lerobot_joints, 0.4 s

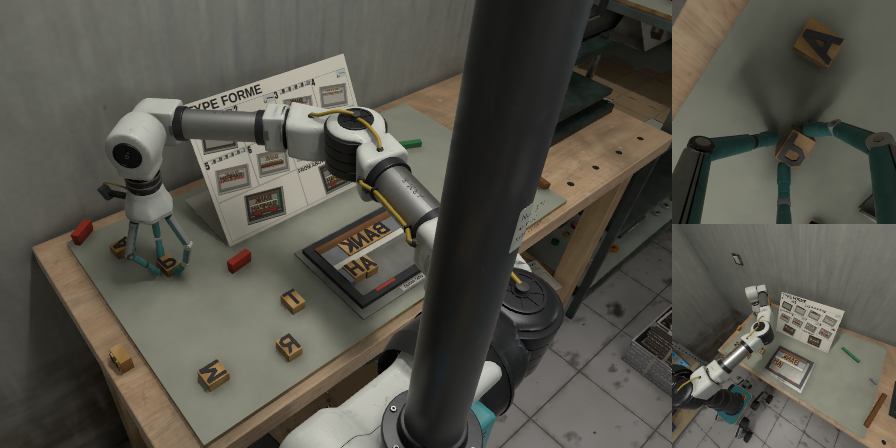R joints 95 20 -96 63 -87 86 -54, 654 -45 31, 1 0 -100, 10 -99 0, 36, tips 0 -13 199, 27 15 200, -24 14 200. Torso joints 327. Base. Camera -116 242 854, 53 -52 -67, -66 -75 5
{"j1.pos": 95.1, "j2.pos": 20.4, "j3.pos": -95.6, "j4.pos": 62.7, "j5.pos": -86.6, "j6.pos": 86.2, "j7.pos": -53.7, "grip.pos": 20, "thumb_x.pos": 0.0, "thumb_y.pos": -13.1, "thumb_z.pos": 199.4, "index_x.pos": 27.1, "index_y.pos": 15.4, "index_z.pos": 199.8, "middle_x.pos": -24.4, "middle_y.pos": 14.1, "middle_z.pos": 200.1, "t1.pos": 327.4, "forward.pos": 0.0, "left.pos": 0.0, "turn_left.pos": 0.0}

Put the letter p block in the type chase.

{"j1.pos": 95.1, "j2.pos": 20.4, "j3.pos": -95.6, "j4.pos": 62.7, "j5.pos": -86.6, "j6.pos": 86.2, "j7.pos": -53.7, "grip.pos": 17, "thumb_x.pos": 0.0, "thumb_y.pos": -4.7, "thumb_z.pos": 199.4, "index_x.pos": 26.4, "index_y.pos": 16.0, "index_z.pos": 199.7, "middle_x.pos": -23.6, "middle_y.pos": 14.2, "middle_z.pos": 199.9, "t1.pos": 327.4, "forward.pos": 0.0, "left.pos": -0.1, "turn_left.pos": 0.0}
